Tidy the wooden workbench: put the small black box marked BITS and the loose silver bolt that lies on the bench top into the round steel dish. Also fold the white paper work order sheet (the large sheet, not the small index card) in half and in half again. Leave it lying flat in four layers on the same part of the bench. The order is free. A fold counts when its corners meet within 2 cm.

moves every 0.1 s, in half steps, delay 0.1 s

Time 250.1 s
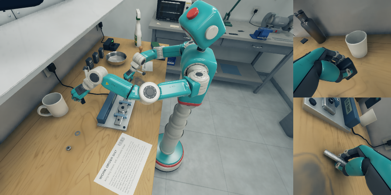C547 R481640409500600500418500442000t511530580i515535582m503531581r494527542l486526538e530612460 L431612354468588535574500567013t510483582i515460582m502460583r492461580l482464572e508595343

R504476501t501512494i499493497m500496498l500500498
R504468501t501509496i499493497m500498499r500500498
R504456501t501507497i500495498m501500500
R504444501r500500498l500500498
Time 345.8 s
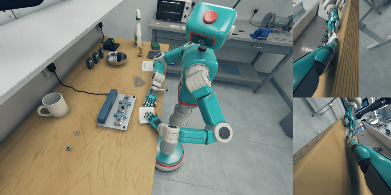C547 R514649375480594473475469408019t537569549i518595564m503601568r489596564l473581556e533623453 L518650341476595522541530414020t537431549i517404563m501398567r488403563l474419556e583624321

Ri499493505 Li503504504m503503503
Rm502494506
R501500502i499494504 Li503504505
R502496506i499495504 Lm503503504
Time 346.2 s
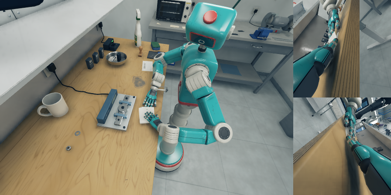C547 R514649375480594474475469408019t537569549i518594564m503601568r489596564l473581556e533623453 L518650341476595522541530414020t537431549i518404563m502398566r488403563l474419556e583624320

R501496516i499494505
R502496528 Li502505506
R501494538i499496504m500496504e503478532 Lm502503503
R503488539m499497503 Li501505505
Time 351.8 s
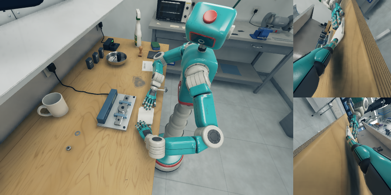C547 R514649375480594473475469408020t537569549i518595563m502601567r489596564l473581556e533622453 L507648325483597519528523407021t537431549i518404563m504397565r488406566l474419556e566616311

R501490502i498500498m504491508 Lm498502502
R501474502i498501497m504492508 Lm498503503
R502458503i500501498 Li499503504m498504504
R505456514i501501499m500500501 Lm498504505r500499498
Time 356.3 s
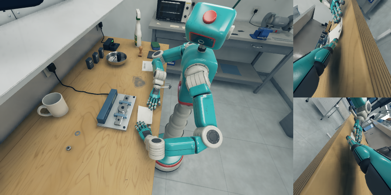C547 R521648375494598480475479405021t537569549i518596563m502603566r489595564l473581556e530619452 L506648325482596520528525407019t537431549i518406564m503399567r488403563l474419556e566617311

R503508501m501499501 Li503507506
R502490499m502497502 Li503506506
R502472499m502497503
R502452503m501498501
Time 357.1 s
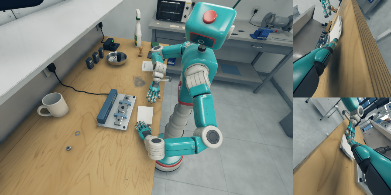C547 R519635383494598481475480405018t537569549i518596563m503597572r489595564l473581556e529610459 L506649325482596520528525407020t537431549i518405564m503399567r488403563l474419556e566617311

R497490524
hold
hold
hold
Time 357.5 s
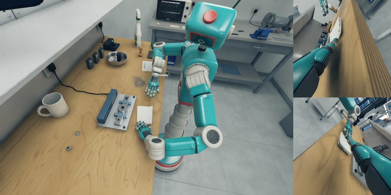C547 R518634386494598481475480405019t537569549i518596563m503599570r489595564l473581556e530609462 L506648325482596520528525407020t537431549i518405564m503399567r488403563l474419556e566617311

Rm500499500 Li502506506
R502498503m500502498 L503504501
R508488512m500499500 L503490501
R513474523m500503496 L504476502496498498500
R515466529m500501498 L512472514497490499500m499506506
R517464529m500502497 L519478528500480500500i500501500
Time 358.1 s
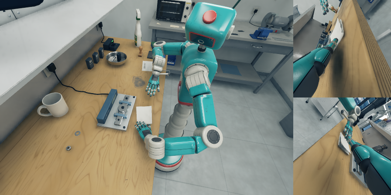C547 R519631388494598481475480405019t537569549i518596563m503600569r489595564l473581556e531606466 L506646325483597519529524407014t537431549i520410569m502406574r488403563l474419556e567616311

R517462529 L526486538503470501500i498497497m500495495
R516464528 L526494542504466499500i498496496m501493493
R511478519 L526498545506466501500i499495495m501493493
Rm500500501 L525500544506466501500e551508526
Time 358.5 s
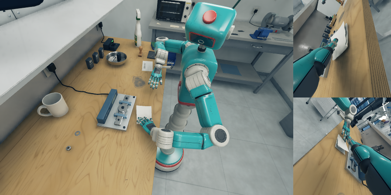C547 R522624394494598481475480405020t537569549i518596563m503601567r489595564l473581556e533602470 L510643332479596517545525414016t536431549i518408567m502403572r488403563l474419556e575619314

R503498501 L525500544504464502500i500498498
Rm499500500 L525500544504466502500
L521510534504474502500
L515524521503484501500
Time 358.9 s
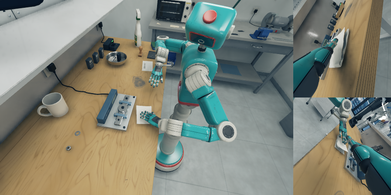C547 R522623394494598481475480405020t537569549i518596563m503601568r489595564l473581556e534601470 L515644342474595514567529431020t537431549i518405564m503399568r488403563l474419556e588621322

R501500502 L508528512
L503526505500498500500
L503516501
Rm501500500 L503506498
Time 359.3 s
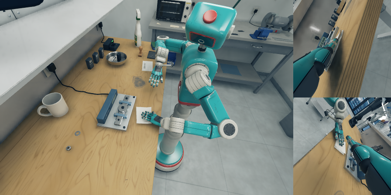C547 R522623394494598481475480405020t537569549i518596563m502601567r489595564l473581556e534601470 L516649344473595514570529435020t537431549i518405564m503398567r488403563l474419556e590623325

L500500486
L497498471500500500500
L493500447
L491500426
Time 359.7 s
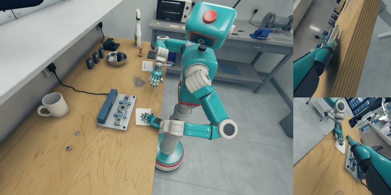C547 R522623394494598481475480405020t537569549i518596563m503601567r489595564l473581556e534601470 L516649341473595514570530435020t537431549i518405563m503398567r488403563l474419556e589622324

L489500416m499502501
L486498412i499501501m499502502
L484498409500498500500i499502501
L480498407500496500500m500502502
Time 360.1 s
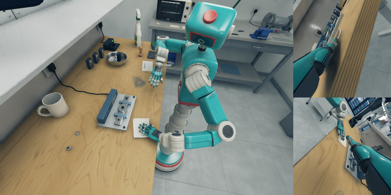C547 R522623394494598481475480405020t537569549i518596563m503601567r489595564l473581556e534601470 L513649321472595514570530435020t537431549i518405563m503399567r488403563l474419556e582621318

L477500406499494498500i500501501
L475500410497490499500
L470500417498486501500
L465500424500482500500
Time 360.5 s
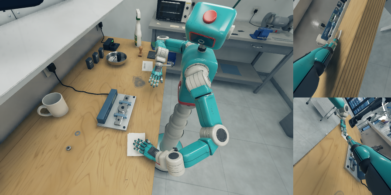C547 R522623394494598481475480405020t537569549i518596563m503601567r489595564l473581556e534601470 L507649302472595513573530439020t537431549i518405564m503399567r488403563l474419556e570619313

L469498441499482498500
L478498457499484498500
L489498476497490499500
Lm500501502
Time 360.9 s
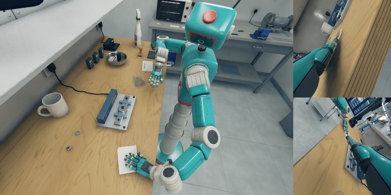C547 R522623394494598481475480405020t537569549i518596563m503601567r489595564l473581556e534601470 L501649290471595510580530448019t537431549i518406564m503399567r488403563l474419556e562616311

L503488501
L504474502
L504460502m501500500e506482491
L506452501i500499500m500499499e508478490
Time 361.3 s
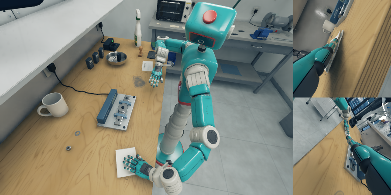C547 R522623394494598481475480405020t537569549i518596563m503601567r489595564l473581556e534601470 L501647289471595509580529448019t537431549i518406564m503400569r488403563l474419556e563616310

L519444492
L534440482
L545440477
L546444476
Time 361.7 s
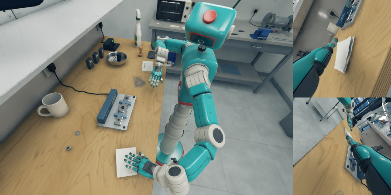C547 R522623394494598481475480405020t537569549i518596563m503601567r489595564l473581556e534601470 L505634287471595509580529448020t537431549i518405564m503399568r488403563l474419556e566610308

L532462483
hold
L504496502
hold
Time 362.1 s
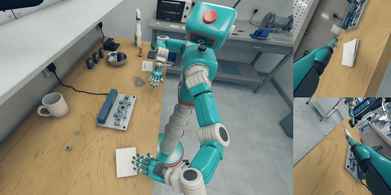C547 R522623394494598481475480405020t537569549i518596563m503601567r489595564l473581556e534601470 L510628283471595509580529448020t537431549i518405564m503399568r488403563l474419556e567609308

hold
L475518517502502499500
L446538534
L433548543501504497500
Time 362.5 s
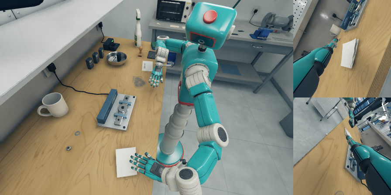C547 R522623394494598481475480405020t537569549i518596563m503601567r489595564l473581556e534601470 L505632287472595510580529447020t537431549i518405564m503399568r488403563l474419556e565610308

L437548543501504497500
L460548530501502497500e474502501
L484544516
L498540508
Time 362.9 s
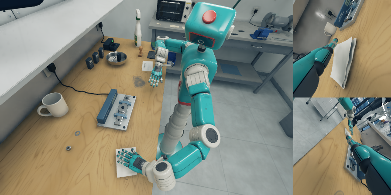C547 R522623394494598481475480405020t537569549i518596563m503601567r489595564l473581556e534601470 L495643293474596510580527446020t537431549i518405564m503399568r488403563l474419556e560611308

L499534506
L499530506
L501522504
L502512503
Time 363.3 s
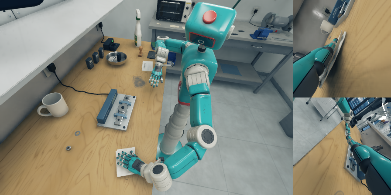C547 R522623394494598481475480405020t537569549i518596563m503601567r489595564l473581556e534601470 L494649293474596510580528446021t536431549i518404563m503397566r488403563l474419556e558614309

L502502503m500501501
L502490503
L502478503i500502502m500502502
L504468502m500502502
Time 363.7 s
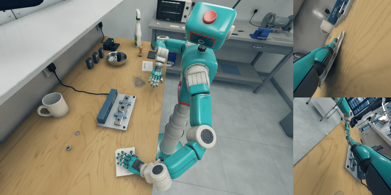C547 R522623394495598481475480405020t537569549i518596563m503601567r489595564l473581556e534601470 L494648293474596511580528446020t536431549i517405564m503398567r488403563l474419556e558613309

L506462501m500501501
R504500502500500500500 L507458503
R504500502 L510454500
L525450488
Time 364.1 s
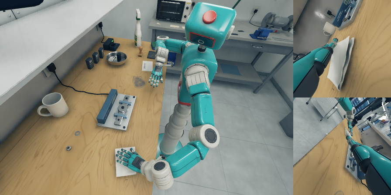C547 R522623394495598481475480405020t537569549i518596563m503601567r489595564l473581556e534601470 L495640293474596510580528446019t536431549i517406564m503399568r488403563l474419556e560611308

L544450475
L554452468
L554456468
L535472481
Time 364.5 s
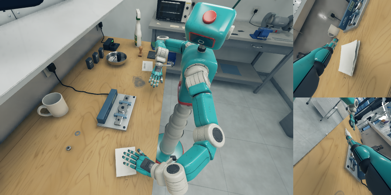C547 R522623394495598481475480405020t537569549i518596563m503601567r489595564l473581556e534601470 L505630287474596510580528446019t536431549i517406564m503399568r488403563l474419556e564608307

Lm500499499
L503498501
hold
hold
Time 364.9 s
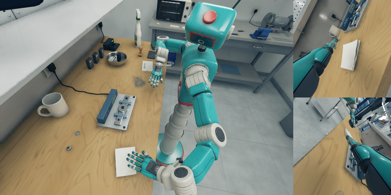C547 R522623394495598481475480405020t537569549i518596563m503601567r489595564l473581556e534601470 L506629286474596510580528446020t536431549i517406564m503398567r488403563l474419556e564608307

L496508501502486503500e508502502
L489518498503472505500
L486524497505466504500
L485524496505466504500
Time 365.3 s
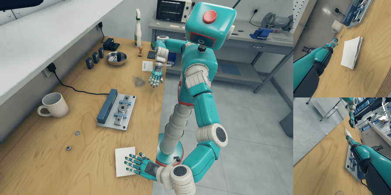C547 R522623394495598481475480405020t537569549i518596563m503601567r489595564l473581556e534601470 L504632285470595508586530460020t536431549i517406564m503398567r488403563l474419556e566610308

L485524496505466504500
L485524496505466504500
L484524498505466504500
L484524498505466504500
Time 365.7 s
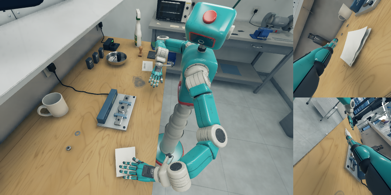C547 R522623394495598481475480405020t537569549i518596563m503601567r489595564l473581556e534601470 L500638284466594504593534484020t536431549i517406564m503398567r488403563l474419556e569614310

L489528498502472503500
L492532498501478502500
L497536499501488502500
L499536503
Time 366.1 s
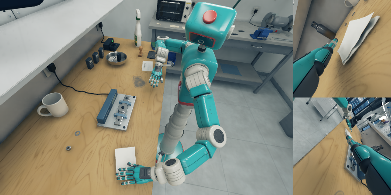C547 R522623394495598481475480405020t537569549i518596563m503601567r489595564l473581556e534601470 L497645283465594500594535500020t536431549i517406564m503398567r488403563l474419556e569617312

L502530503
L503520505500500500500
L502516503
L502516503m500501501
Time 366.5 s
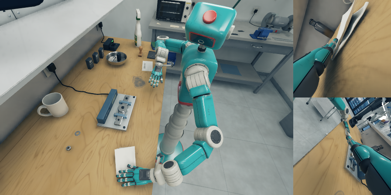C547 R522623394495598481475480405020t537569549i518596563m503601567r489595564l473581556e534601470 L497650283464593500593536500020t536431549i517406564m503398566r488403563l474419556e568619313

hold
Lm500503504
L501488502e503488493
L502474503i501502503m501504504e507480488
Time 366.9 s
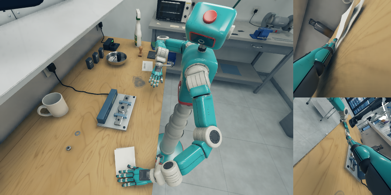C547 R522623394495598481475480405020t537569549i518596563m503601567r489595564l473581556e534601470 L497650283464593500593536500021t536431549i517405563m503398566r488403563l474419556e568620313

L504462502
R504498502 L504454502i501500500m500501500
L504452502i500500499m500498499
L502456503m500499499
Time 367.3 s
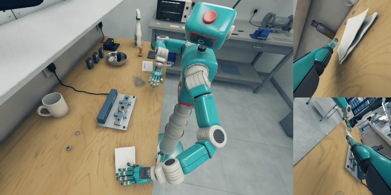C547 R522623394495598481475480405020t537569549i518596563m503601567r489595564l473581556e534601470 L497643283464593500593536500019t536431549i518406565m503401569r488403563l474419556e570617311

L501472502m500499499
L501488502m500500499
hold
L504498502i500500501m500498498
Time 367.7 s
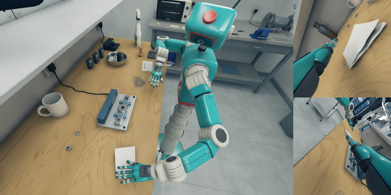C547 R522623394495598481475480405020t537569549i518596563m503601567r489595564l473581556e534601470 L497639283465594500594535500019t536431549i518405563m503400570r488403563l474419556e570614310

hold
L504498502497508499500m500498498
L502496503493520497500m500498498
L503496505489530495500i500500499
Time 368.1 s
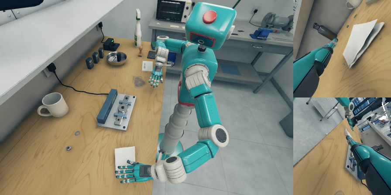C547 R522623394495598481475480405020t537569549i518596563m503601567r489595564l473581556e534601470 L497638283465594500594535493020t536431549i518405564m503398567r488403563l474419556e569614310

L503496505488534493500
L503496505488534493500i500500499
L503496505489534495500
L503496505489534495500
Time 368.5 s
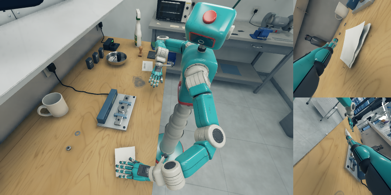C547 R522623394495598481475480405020t537569549i518596563m503601567r489595564l473581556e534601470 L497638284470595501590529467020t536431549i518406563m503398567r488403563l474419556e564612309

L503496505488534493500i500500501
L503496505488534493500
L503496505488534493500
L503498505488534493500
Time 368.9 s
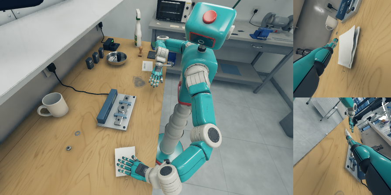C547 R522623394495598481475480405020t537569549i518596563m503601567r489595564l473581556e534601470 L497638284474596500582522447020t536431549i518405564m503398567r488403563l474419556e560609307

L505498507489534495500
L505498507489534495500
L505500507489532495500
L505512507491524497500
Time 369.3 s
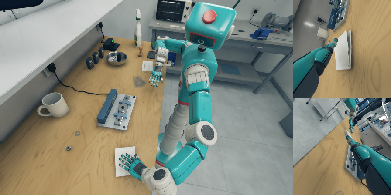C547 R522623394495598481475480405020t537569549i518596563m503601567r489595564l473581556e534601470 L498638285478597498564513425020t536431549i518405564m503398567r488403563l474419556e552604307

L505532507e487496502
L505538507
L505532504
L503520505
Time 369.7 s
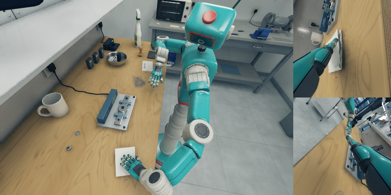C547 R522623394495598481475480405020t537569549i518596563m503601567r489595564l473581556e534601470 L498645285478598497561511421020t536431549i518405564m503398567r488403563l474419556e550604307

L503508505
R499506488498502501500 L512502514500504500500
R492518464498504504500 L525500529502512499500i500501500
R486526444499508506500 L535500544500518500500
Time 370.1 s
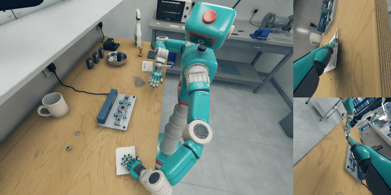C547 R521625391493598480474479406020t537569549i518596563m503601567r489595564l473581556e532603467 L499647288478598499558512419021t536431549i517404563m503397566r488403563l474419556e553605307

R484530434497508507500 L538498556500516500500i500502501
R484532434497508507500 L537496565498514501500i501502502
R484532434497508507500 L531496566497512499500i501502503
R484530434498510508500 L524498561500510500500i501502503
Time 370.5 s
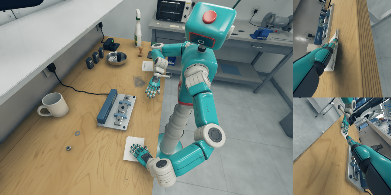C547 R517632377488597480469477408020t537569549i518596563m503601567r489595564l473581556e526610453 L506646300478598500549511413020t536431549i517405563m503398566r488403563l474419556e566610308

R484530434498510508500 L518498555500508500500
R484532434497508507500 L512500543i501501502
R484532434496508508500 L509500523500502500500i502501502
R484532434496508508500 L504494509
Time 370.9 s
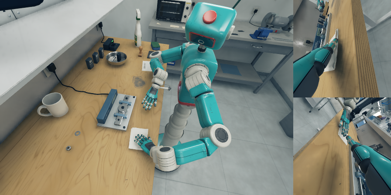C547 R513639362482596479464474410020t537569549i518596563m503601567r489595564l473581556e525616439 L508646308478598501546511412021t536431549i517404563m503398566r488403563l474419556e571612309

R484530434497508507500e506514431 L502480503
R486526444499508506500e507508439 L503468501
R494512470e505504465 L502460499i499500500
Re502500489 L502462499
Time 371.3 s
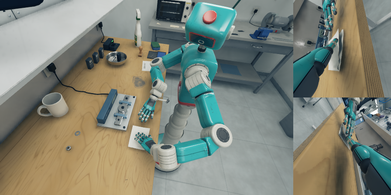C547 R510644351477595479461472412020t537569549i518596563m503601567r489595564l473581556e526618429 L508642308478598501546511412020t536431549i519406565m503398566r488403563l474419556e571611309

R502498503498500501500 L504476502
hold
Li500500499
hold
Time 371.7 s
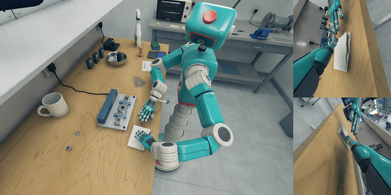C547 R510644351477595479461471413020t537569549i518596563m503601567r489595564l473581556e526619428 L508638308478598501546511412020t536431549i518406565m503398566r488403563l474419556e571610309

hold
Li500501500
R504498502 L501498502i500498497
R514500495498504497500 L497500478500506500500
R531504486495508493500 L492502445500512500500
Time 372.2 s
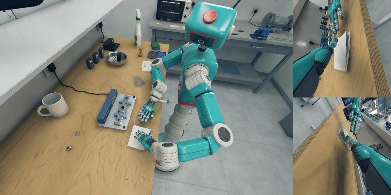C547 R510644350477595479461471413020t537569549i518596563m503601567r489595564l473581556e527619427 L508638307478598501545511411019t536431549i517408567m503398566r488403563l474419556e569609308

R541506479494510492500 L488500426500516500500
R543506478493512490500 L489502423500516500500
R539506483494512492500 L494506441500512500500i500501500
R533508487495508493500 L498514465498506501500i500498498
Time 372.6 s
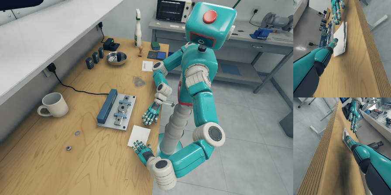C547 R518645346482595476452470417020t537569549i518596563m503601567r489595564l473581556e531624423 L505640292479598505535512407019t536431549i517407566m503398566r488403563l474419556e555602306

R525510490497506495500 L502520482
R513514494e519518485 L507524493
R505514494e517516489 L508522502i500500499
R500508493e508506487 L507514507i500500499
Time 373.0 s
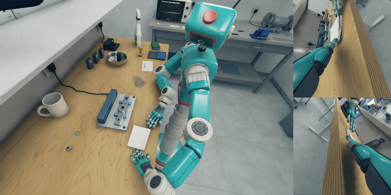C547 R521648344484596476448471420020t537569549i518596563m503601567r489595564l473581556e534627420 L505644288478597504533512406020t536431549i517406565m503398566r488403563l474419556e548601307

R499500491
R499498491
R500498493
R498498494
